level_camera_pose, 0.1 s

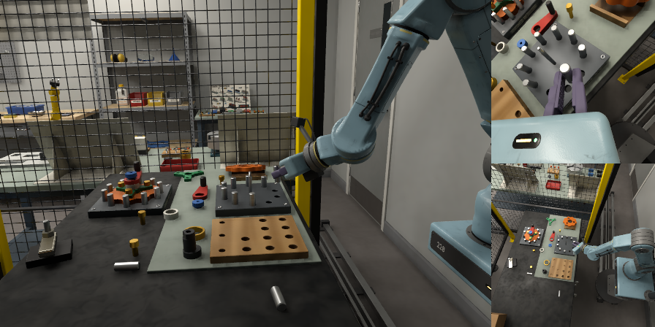R 78 248 803, -71 49 51, 60 3 80, 13. Base. Camera 318, -1 27 96, 100 3 0
R519562451429549551560503580013 B500500500

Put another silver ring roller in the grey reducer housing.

R519563454425541552558501582000
